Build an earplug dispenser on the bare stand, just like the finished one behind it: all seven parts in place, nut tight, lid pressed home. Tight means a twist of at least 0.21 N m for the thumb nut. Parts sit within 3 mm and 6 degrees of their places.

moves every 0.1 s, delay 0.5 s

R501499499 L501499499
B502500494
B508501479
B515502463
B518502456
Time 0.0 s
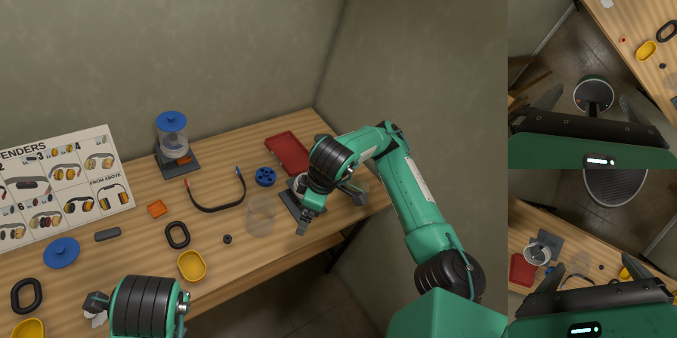C551 R555675353500600500458500409110e616661409 L478665278500600500542500591110e479650194

B516502461
B510501477
hold
B500500498
B500500497
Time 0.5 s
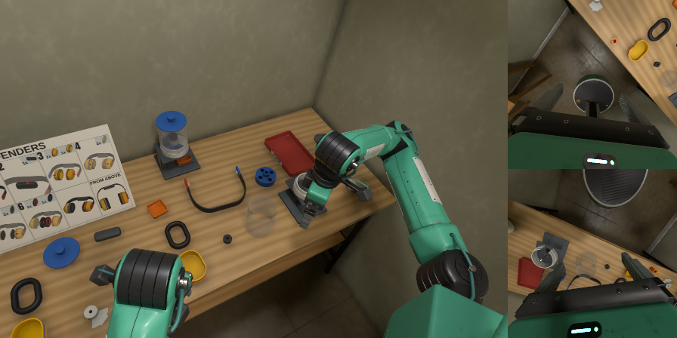C551 R560675361500600500450500413110e627661411 L477665292500600500550500587110e470650209

B502500495
B503500494
B503501493
B504501491
B504500490
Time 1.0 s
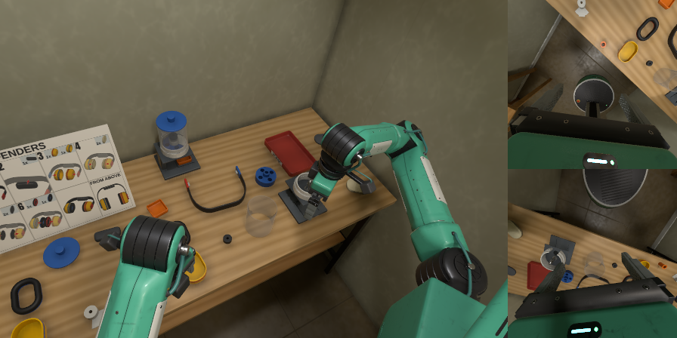C551 R563675364500600500446500416110e632661411 L477665299500600500554500584110e466650216

B505500489
B505501487
B506501486
B506501485
B506501484
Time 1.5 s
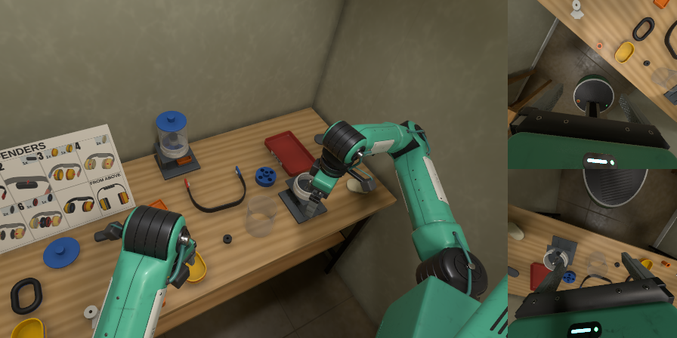C551 R565675366500600500444500417110e635661411 L477665304500600500556500583110e463650222

B506501484
B507500483
B507501482
B507501482
B507501482
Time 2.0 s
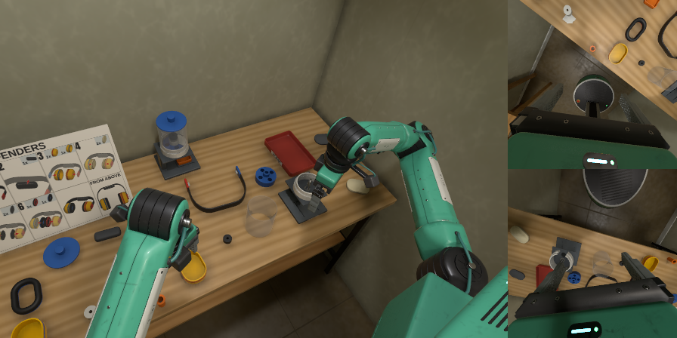C551 R568675370500600500439500420110e641661411 L477665313500600500561500579110e459650231

B508501482
B507501482
B507501483
B507501483
B507501483
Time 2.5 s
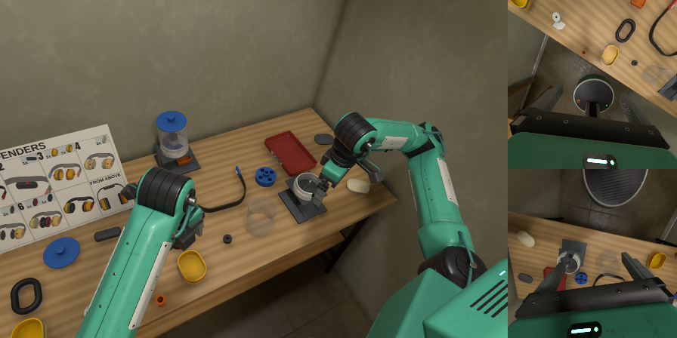C551 R573675374500600500434500425110e648661410 L478665323500600500566500575110e455650242

B506500484
B506500485
B506501485
B506501486
B505501488
